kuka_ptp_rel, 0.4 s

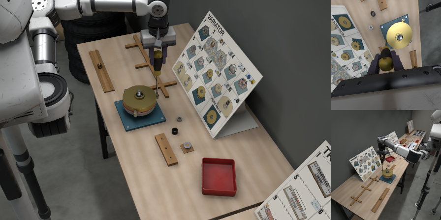R joints -85 108 79 108 69 94 -109, 640 210 1083, 0 0 -100, -99 12 0, 31. Torso joints 669. Base. Camera 248 -831 1982, 26 64 -72, 93 -36 3

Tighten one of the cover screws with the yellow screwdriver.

PTP_REL {A1 0.68, A2 -4.47, A3 -3.15, A4 0.01, A5 3.01, A6 4.51, A7 41.37}
GRIP(0.0)
